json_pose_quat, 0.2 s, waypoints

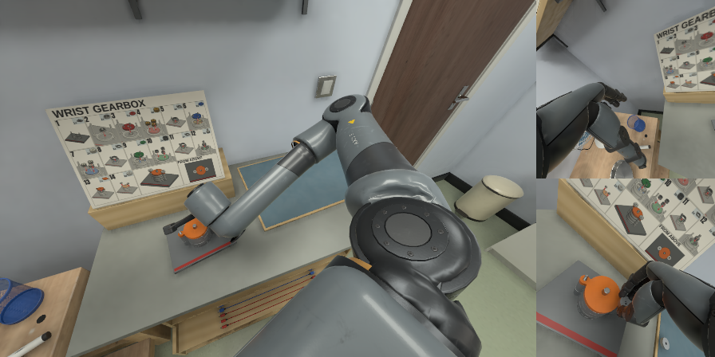R 488 -98 94, 0 1 -100, 99 -17 0, 16, tips 14 29 123, 25 59 124, 6 63 125, -14 42 56. L 481 219 431, 0 0 -100, -92 -40 0, 96, tips 17 13 122, 29 -106 123, 6 -107 125, -18 -107 121. Base. Head -38 45. Camera 115 -49 599, 55 -44 -71, -62 -78 0
{"right": {"position": [0.488, -0.098, 0.094], "rotation": [0.003, -0.764, -0.646, -0.003], "gripper": 0.016, "thumb": [0.014, 0.029, 0.123], "index": [0.025, 0.059, 0.124], "middle": [0.006, 0.063, 0.125], "ring": [-0.014, 0.042, 0.056]}, "left": {"position": [0.481, 0.219, 0.431], "rotation": [0.002, 0.835, -0.550, -0.001], "gripper": 0.096, "thumb": [0.017, 0.013, 0.122], "index": [0.029, -0.106, 0.123], "middle": [0.006, -0.107, 0.125], "ring": [-0.018, -0.107, 0.121]}, "base": [0.000, 0.000, 0.000], "head": [-0.671, 0.786]}

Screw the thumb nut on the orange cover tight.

{"right": {"position": [0.487, -0.101, 0.094], "rotation": [-0.001, -0.836, -0.548, 0.001], "gripper": 0.001, "thumb": [0.020, 0.058, 0.111], "index": [0.024, 0.044, 0.118], "middle": [0.006, 0.046, 0.117], "ring": [-0.013, 0.042, 0.057]}, "left": {"position": [0.480, 0.218, 0.432], "rotation": [0.001, 0.835, -0.551, -0.001]}}
